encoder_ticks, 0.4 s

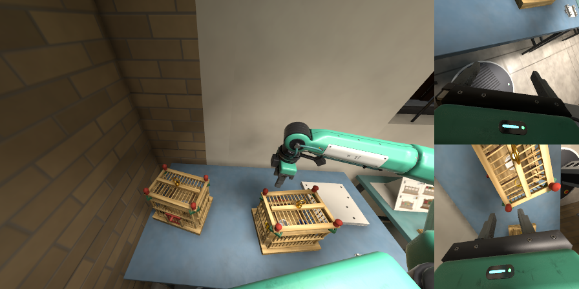R joints 80 70 -82 129 -94 90 -8, 438 -312 341, 1 1 -100, -92 39 0, 46. L joints -45 31 -43 131 4 -36 3, 114 14 88, 30 -66 -69, -70 -64 32, 110. Torso joints 772. Base. Head -10 40. Camera 135 -16 812, 75 -13 -65, -17 -98 0
2956,2839,1111,3511,977,3075,1956,46,1539,2396,1555,3542,2097,1641,2077,110,772,0,0,2048,1934,2504

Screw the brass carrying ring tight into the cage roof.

2956,2837,1111,3512,976,3075,1959,46,1540,2397,1555,3542,2098,1641,2077,110,772,0,0,2048,1934,2505
